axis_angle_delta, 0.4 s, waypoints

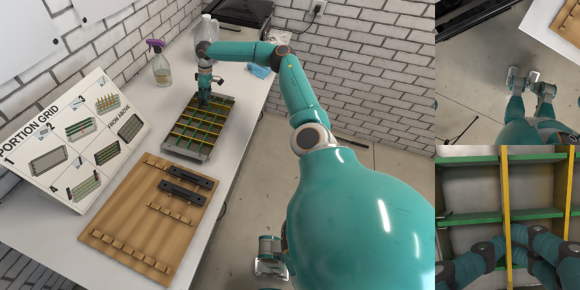R 455 -607 38, -2 11 -99, 23 97 11, 0, tips 0 -7 144, 12 7 146, -12 7 146. L 367 236 355, 0 0 -100, 19 -98 0, 126, tips 0 75 145, 12 -74 147, -12 -74 147. Base. Camera 332 183 730, 5 -62 -79, -99 -11 2

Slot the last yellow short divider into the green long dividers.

right position: -0.1 0.1 -1.0; rotation: -0.06 -1.00 -0.01 1.2; gripper: 0.0; thumb: 0.0 2.6 -1.7; index: 0.0 -2.1 -1.2; middle: 0.0 -2.2 -1.2
left position: 0.0 0.0 0.0
base: 0.0 0.0 0.0
